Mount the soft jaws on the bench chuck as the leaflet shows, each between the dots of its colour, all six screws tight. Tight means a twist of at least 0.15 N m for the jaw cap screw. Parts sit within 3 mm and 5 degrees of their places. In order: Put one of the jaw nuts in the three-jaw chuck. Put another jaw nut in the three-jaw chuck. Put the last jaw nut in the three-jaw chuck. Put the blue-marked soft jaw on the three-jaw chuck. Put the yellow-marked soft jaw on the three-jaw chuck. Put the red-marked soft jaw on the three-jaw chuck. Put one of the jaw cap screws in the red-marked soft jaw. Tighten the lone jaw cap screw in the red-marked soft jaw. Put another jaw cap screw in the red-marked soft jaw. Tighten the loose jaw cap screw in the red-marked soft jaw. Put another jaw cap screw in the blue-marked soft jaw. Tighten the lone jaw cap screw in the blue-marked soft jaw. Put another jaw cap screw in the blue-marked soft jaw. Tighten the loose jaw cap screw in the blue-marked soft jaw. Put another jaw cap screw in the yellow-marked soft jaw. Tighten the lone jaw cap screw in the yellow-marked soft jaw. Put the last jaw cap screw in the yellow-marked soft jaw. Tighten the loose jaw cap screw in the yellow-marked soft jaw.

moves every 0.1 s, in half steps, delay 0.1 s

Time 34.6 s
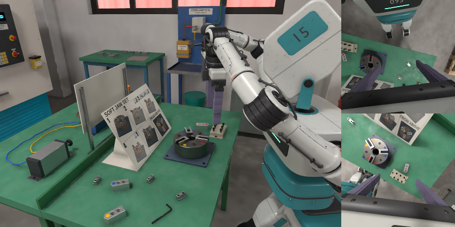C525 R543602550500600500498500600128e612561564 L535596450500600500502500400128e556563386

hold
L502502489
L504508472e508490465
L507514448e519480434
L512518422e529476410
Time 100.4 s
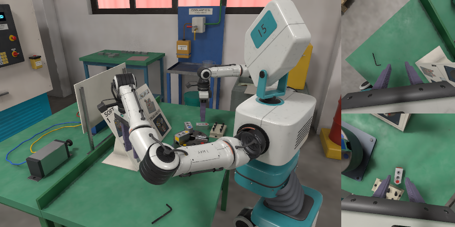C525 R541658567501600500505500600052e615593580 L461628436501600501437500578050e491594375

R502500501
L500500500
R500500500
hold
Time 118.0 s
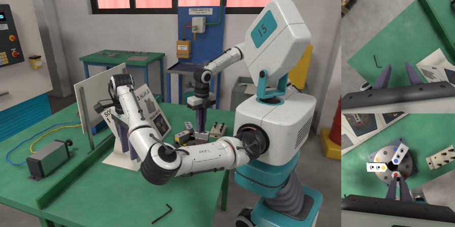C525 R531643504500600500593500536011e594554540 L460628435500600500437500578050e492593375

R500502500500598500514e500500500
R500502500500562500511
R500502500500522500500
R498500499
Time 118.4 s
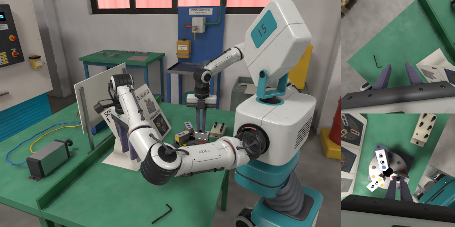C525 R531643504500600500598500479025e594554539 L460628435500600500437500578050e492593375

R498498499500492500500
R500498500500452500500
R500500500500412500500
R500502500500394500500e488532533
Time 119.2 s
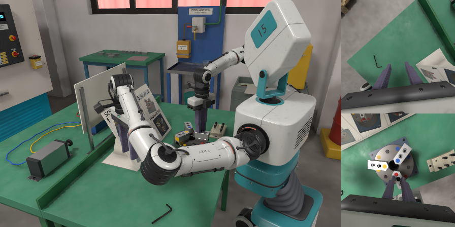C525 R531643504500600500573500568022e591562548 L460628435500600500437500578050e492593375

R500500500500390500500
R500502500500390500500e488532516
R500502500500390500500
R500500500500390500500e489530514
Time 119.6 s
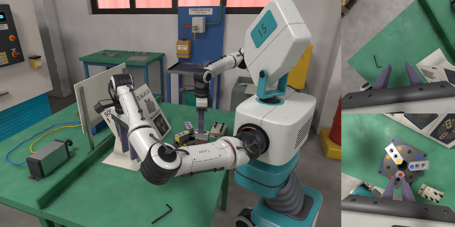C525 R531643504500600500498500600022e588570553 L460628435500600500437500578050e492594375

R500500500500390500500
R500500500500390500500e489526510
R500500500502390501500
R500500500502390501500
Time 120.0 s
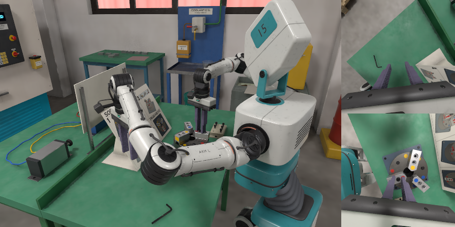C525 R531643504500600500425500566022e586576556 L460628435500600500437500578050e492593375

R500500500500390500500e491526506
R500500500500390500500
R500500500500390500500
R500502500500390500500e491522504
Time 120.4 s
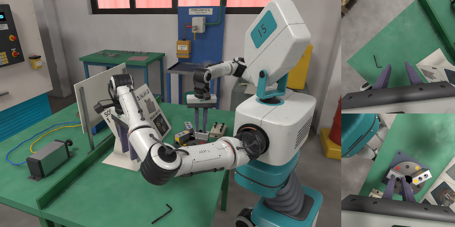C525 R531643504500600500402500478022e583584558 L460628435500600500437500578050e492594375

R500502500500390500500
R500500500500390500500
R500500500500390500500e495522504
R500500500500390500500
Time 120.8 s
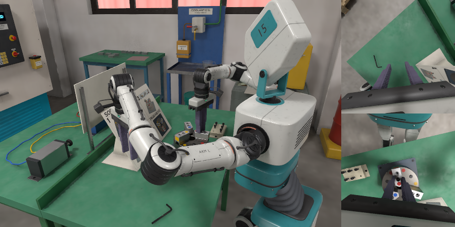C525 R531643504500600500442500419022e581588558 L460628435500600500437500578050e492593375

R501500498500394500500
R500500500500410500500e496510500
R500500500499432502500
R500500500500464500500
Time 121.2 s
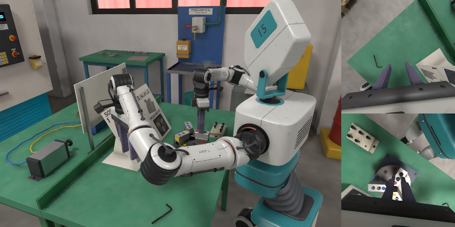C525 R531643503500600500515500401022e580592558 L460628435500600500437500578050e492593375

R500502500500488500500
hold
R500500500500500500478
hold
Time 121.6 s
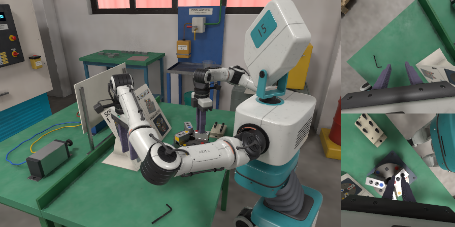C525 R531643504500600500531500405022e580593559 L460628435500600500437500578050e492593375

hold
hold
hold
hold
hold
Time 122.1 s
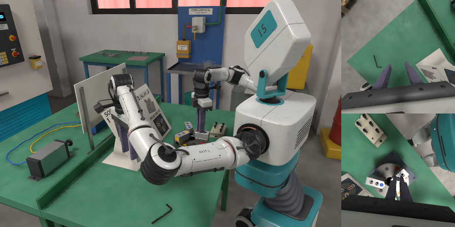C525 R531643504500600500531500405011e580592558 L460628435500600500437500578050e492593375

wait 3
R500500500500546500500
R500500500500590500500
R500500500500604500500e507480500
R500500500500606500500
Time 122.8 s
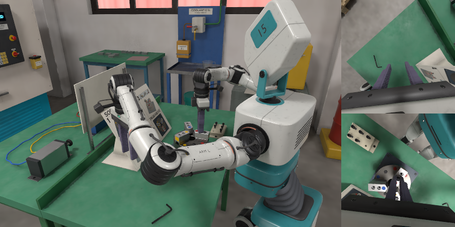C525 R531643504500600500498500400011e580591558 L460628435500600500437500578050e492593375

R500500500500606500500
R500500500500606500500e508478498
R500500500500606500500
R500500500500606500500e508474495
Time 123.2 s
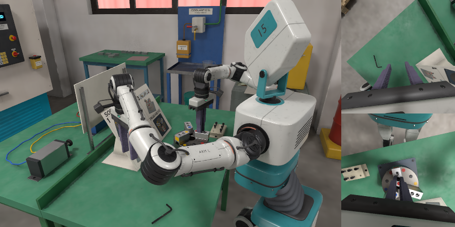C525 R531643504500600500427500432011e582587558 L460628435500600500437500578050e492593375

R500500500500608500500
R500500500500608500500e507474493
R498500499500606500500
R498500499500606500500e508472491
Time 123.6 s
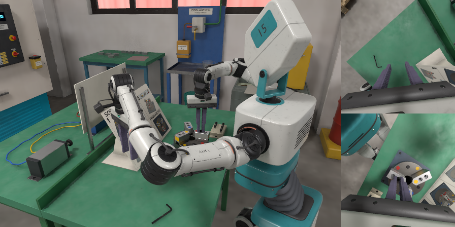C525 R531643504500600500400500506011e584581558 L460628435500600500437500578050e492593375

R498500499500606500500
R498500499500606500500e509472489
R498500499500606500500
R498500499500606500500e510470488
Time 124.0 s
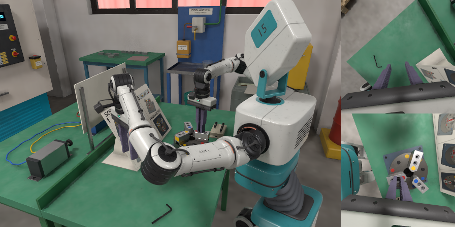C525 R532643504500600500435500576011e586576556 L460628435500600500437500578050e492593375

R498500499500606500500
R498500499500606500500e511470483
R498500499500606500500
R498500499500606500500e513468480
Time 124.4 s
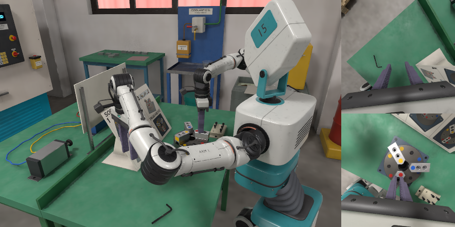C525 R532643504500600500510500600011e588569552 L460628435500600500437500578050e492593375

R497500501500606500500
R497500501500608500500e512466477
R499500502502608501500
R499500502502606501500
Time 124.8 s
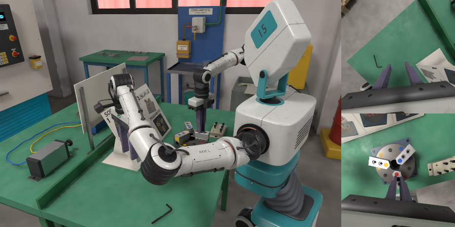C525 R531643503500600500585500553011e591561546 L460628435500600500437500578050e492593375

R499500502500606500500e513466468
R499500502500598500514
R499500502502562501511
hold
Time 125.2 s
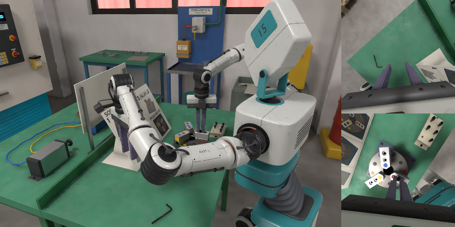C525 R531643503500600499599500488011e593555542 L460628435500600500437500578050e492593375

hold
hold
hold
R501500498500492500500
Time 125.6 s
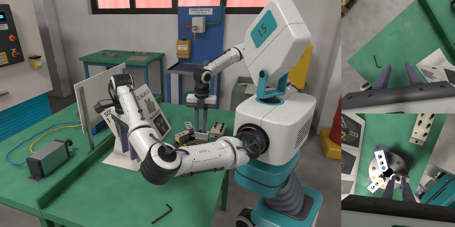C525 R531643504500600500598500479022e594555541 L460628435500600500437500578050e492593375

R501500498500454500500
R500500500500412500500e490526527
R500500500500394500500
R500500500500390500500e486534529
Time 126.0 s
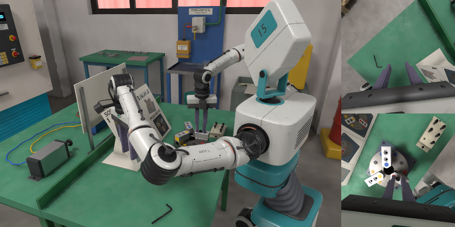C525 R531643504500600500599500513022e592558544 L460628435500600500437500578050e492593375

R500502500500390500500
R500500500500390500500e488532523
R500500500500390500500
R500500500500390500500
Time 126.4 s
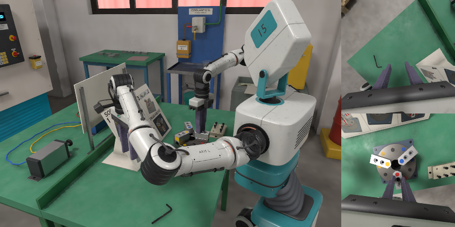C525 R531643503500600500557501582022e590565550 L460628435500600500437500578050e492593375

R500502500500390500500e488530516
R499500502502390501500
R500500500502390501500
R500502500500390500500e489528510
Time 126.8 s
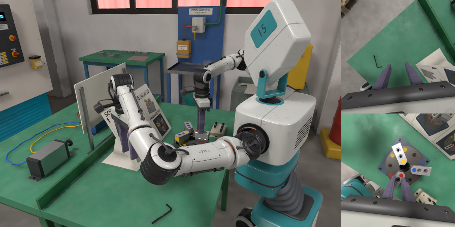C525 R531643504500600500478500597022e587572554 L460628435500600500437500578050e492593375

R500502500500390500500
R500500500500390500500
R500500500500390500500e490526508
R500500500500390500500
